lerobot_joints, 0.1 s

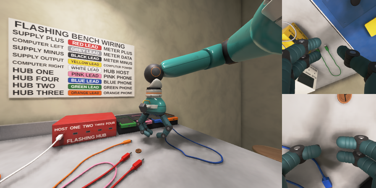R joints 78 102 -64 129 93 -74 37, 376 -344 29, 0 0 -100, 98 22 0, 20, tips 0 -19 129, 12 18 130, -12 18 130. L joints 102 129 -58 127 -68 91 144, 336 435 235, 19 9 -98, -44 90 0, 24, tips 0 21 146, 12 -20 147, -12 -20 147. Torso joints 407. Base. Head -45 0. Camera 162 -64 188, 71 -71 0, -71 -71 0
{"right_j1.pos": 78.3, "right_j2.pos": 101.8, "right_j3.pos": -63.6, "right_j4.pos": 129.5, "right_j5.pos": 93.0, "right_j6.pos": -73.7, "right_j7.pos": 36.6, "right_grip.pos": 16, "right_thumb_x.pos": 0.0, "right_thumb_y.pos": -19.4, "right_thumb_z.pos": 128.9, "right_index_x.pos": 11.5, "right_index_y.pos": 17.9, "right_index_z.pos": 130.2, "right_middle_x.pos": -11.5, "right_middle_y.pos": 17.9, "right_middle_z.pos": 130.3, "left_j1.pos": 102.2, "left_j2.pos": 129.3, "left_j3.pos": -57.7, "left_j4.pos": 127.5, "left_j5.pos": -68.2, "left_j6.pos": 90.9, "left_j7.pos": 144.2, "left_grip.pos": 19, "left_thumb_x.pos": 0.0, "left_thumb_y.pos": 21.0, "left_thumb_z.pos": 145.6, "left_index_x.pos": 11.5, "left_index_y.pos": -19.7, "left_index_z.pos": 147.0, "left_middle_x.pos": -11.5, "left_middle_y.pos": -19.7, "left_middle_z.pos": 146.9, "t1.pos": 406.7, "forward.pos": 0.0, "left.pos": 0.0, "turn_left.pos": 0.0, "pan.pos": -45.0, "tilt.pos": 0.0}

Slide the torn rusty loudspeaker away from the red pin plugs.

{"right_j1.pos": 81.4, "right_j2.pos": 95.2, "right_j3.pos": -64.1, "right_j4.pos": 131.6, "right_j5.pos": 90.7, "right_j6.pos": -77.1, "right_j7.pos": 54.3, "right_grip.pos": 15, "right_thumb_x.pos": 0.0, "right_thumb_y.pos": -17.4, "right_thumb_z.pos": 128.9, "right_index_x.pos": 11.5, "right_index_y.pos": 16.9, "right_index_z.pos": 130.2, "right_middle_x.pos": -11.5, "right_middle_y.pos": 16.9, "right_middle_z.pos": 130.3, "left_j1.pos": 102.2, "left_j2.pos": 129.3, "left_j3.pos": -57.8, "left_j4.pos": 127.5, "left_j5.pos": -68.2, "left_j6.pos": 90.8, "left_j7.pos": 144.2, "left_grip.pos": 19, "left_thumb_x.pos": 0.0, "left_thumb_y.pos": 21.3, "left_thumb_z.pos": 145.7, "left_index_x.pos": 11.5, "left_index_y.pos": -19.2, "left_index_z.pos": 146.5, "left_middle_x.pos": -11.5, "left_middle_y.pos": -19.6, "left_middle_z.pos": 147.0, "t1.pos": 407.2, "forward.pos": 0.2, "left.pos": -0.1, "turn_left.pos": 0.0, "pan.pos": -45.0, "tilt.pos": 0.0}
